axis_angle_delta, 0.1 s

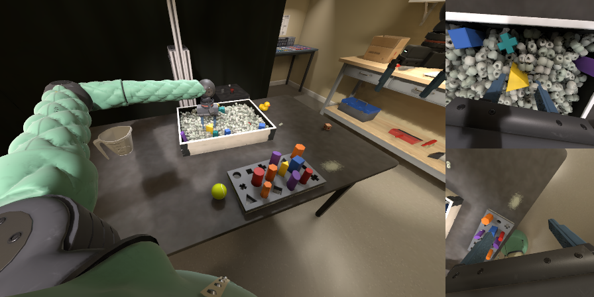R 834 -302 400, 0 0 -100, 0 -100 0, 110. L 765 406 110, 0 0 -100, -49 87 0, 55. Base. Head 24 42. Camera 139 36 595, 67 30 -68, 41 -91 0

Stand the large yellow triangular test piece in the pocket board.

right position: 0.0 0.0 0.0; rotation: 0.79 0.61 0.04 0.1
left position: 0.0 -0.1 0.0; rotation: 0.37 -0.93 0.00 0.4; gripper: 2.9
base: 0.0 0.0 0.0
